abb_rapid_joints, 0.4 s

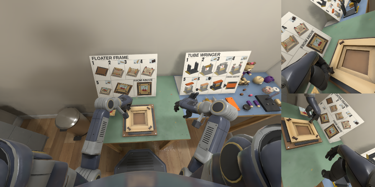R joints 23 -7 9 120 34 -95 -57, 345 -246 117, 0 0 -100, 82 58 0, 38, tips 15 20 124, 24 73 125, 7 73 125, -10 40 66, -21 39 59. L joints 85 -2 -96 100 18 -67 -33, 425 62 49, 1 -1 -100, -75 66 -1, 0, tips 21 -45 80, 18 -46 124, 6 -43 74, -10 -40 66, -22 -39 60. Torso joints 662. Base. Camera 101 -4 710, 55 -3 -84, -5 -100 0
T_ROB_R: MoveAbsJ [22.7,-6.7,8.5,120.1,34.4,-95.5,-57.2], vmax, fine, tool0;
T_ROB_R: g_MoveTo 38.1;
T_ROB_R: Set_thumb [15.0,20.2,124.4];
T_ROB_R: Set_index [23.9,73.2,125.4];
T_ROB_R: Set_middle [6.5,73.4,125.3];
T_ROB_R: Set_ring [-9.6,40.1,65.9];
T_ROB_R: Set_little [-21.2,38.8,59.4];
T_ROB_L: MoveAbsJ [85.0,-1.7,-96.2,99.8,17.9,-67.5,-33.0], vmax, fine, tool0;
T_ROB_L: g_MoveTo 0.0;
T_ROB_L: Set_thumb [20.7,-44.5,80.1];
T_ROB_L: Set_index [17.6,-45.9,123.7];
T_ROB_L: Set_middle [5.8,-43.1,74.5];
T_ROB_L: Set_ring [-10.1,-40.5,65.8];
T_ROB_L: Set_little [-22.0,-38.7,59.5];
Set_torso [662.1];
Set_base [0.0,0.0,0.0];

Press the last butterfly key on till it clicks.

T_ROB_R: MoveAbsJ [22.7,-6.5,8.5,120.1,34.4,-95.7,-57.0], vmax, fine, tool0;
T_ROB_R: Set_thumb [14.9,20.3,124.4];
T_ROB_R: Set_index [23.9,73.4,125.4];
T_ROB_R: Set_middle [6.5,74.2,125.3];
T_ROB_R: Set_ring [-9.7,40.1,65.9];
T_ROB_R: Set_little [-21.1,38.8,59.5];
T_ROB_L: MoveAbsJ [86.4,-3.6,-96.0,99.0,16.7,-68.5,-35.0], vmax, fine, tool0;
T_ROB_L: Set_thumb [20.7,-44.6,80.2];
T_ROB_L: Set_index [16.6,-50.7,124.8];
T_ROB_L: Set_middle [5.9,-43.6,74.9];
T_ROB_L: Set_ring [-10.1,-40.5,65.7];
